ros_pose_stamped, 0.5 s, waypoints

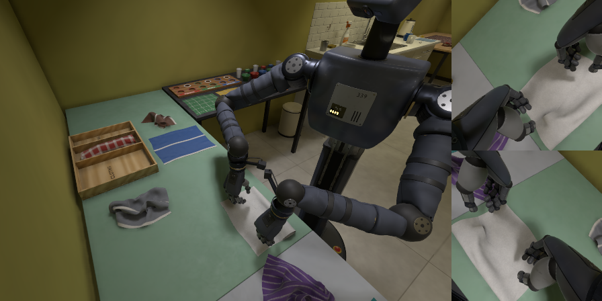R 407 -177 64, -49 13 -86, 87 7 -49, 23, tips 15 28 125, 21 66 125, 4 66 125, -13 66 122, -28 68 109. L 461 -18 72, -49 13 -86, -76 42 49, 22, tips 15 -28 124, 21 -65 125, 4 -65 125, -13 -66 121, -27 -68 109. Base. Camera 890 148 732, -59 -53 -61, -68 74 2
right_pose: {position: {x: 0.4066, y: -0.1773, z: 0.0639}, orientation: {x: -0.670, y: -0.694, z: 0.128, w: 0.230}}
right_gripper: {position: 0.0226}
right_thumb: {thumb_x: 0.0153, thumb_y: 0.0283, thumb_z: 0.1245}
right_index: {index_x: 0.0212, index_y: 0.0658, index_z: 0.1251}
right_middle: {middle_x: 0.0042, middle_y: 0.0658, middle_z: 0.1250}
right_ring: {ring_x: -0.0128, ring_y: 0.0658, ring_z: 0.1216}
right_little: {little_x: -0.0275, little_y: 0.0683, little_z: 0.1094}
left_pose: {position: {x: 0.4606, y: -0.0179, z: 0.0719}, orientation: {x: 0.505, y: -0.823, z: -0.190, w: 0.180}}
left_gripper: {position: 0.0222}
left_thumb: {thumb_x: 0.0149, thumb_y: -0.0281, thumb_z: 0.1241}
left_index: {index_x: 0.0211, index_y: -0.0652, index_z: 0.1251}
left_middle: {middle_x: 0.0039, middle_y: -0.0655, middle_z: 0.1248}
left_ring: {ring_x: -0.0125, ring_y: -0.0658, ring_z: 0.1215}
left_little: {little_x: -0.0275, little_y: -0.0676, little_z: 0.1093}
base: {forward: 0.0000, left: 0.0000, turn_left: 0.000}

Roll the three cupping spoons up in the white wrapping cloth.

right_pose: {position: {x: 0.4082, y: -0.1785, z: 0.0668}, orientation: {x: -0.672, y: -0.696, z: 0.124, w: 0.221}}
right_gripper: {position: 0.0246}
right_thumb: {thumb_x: 0.0153, thumb_y: 0.0258, thumb_z: 0.1245}
right_index: {index_x: 0.0212, index_y: 0.0683, index_z: 0.1251}
right_middle: {middle_x: 0.0042, middle_y: 0.0684, middle_z: 0.1250}
right_ring: {ring_x: -0.0128, ring_y: 0.0683, ring_z: 0.1216}
right_little: {little_x: -0.0275, little_y: 0.0708, little_z: 0.1094}
left_pose: {position: {x: 0.4612, y: -0.0193, z: 0.0737}, orientation: {x: 0.506, y: -0.825, z: -0.183, w: 0.175}}
left_gripper: {position: 0.0246}
left_thumb: {thumb_x: 0.0149, thumb_y: -0.0252, thumb_z: 0.1241}
left_index: {index_x: 0.0211, index_y: -0.0682, index_z: 0.1251}
left_middle: {middle_x: 0.0038, middle_y: -0.0684, middle_z: 0.1249}
left_ring: {ring_x: -0.0125, ring_y: -0.0688, ring_z: 0.1215}
left_little: {little_x: -0.0275, little_y: -0.0706, little_z: 0.1093}
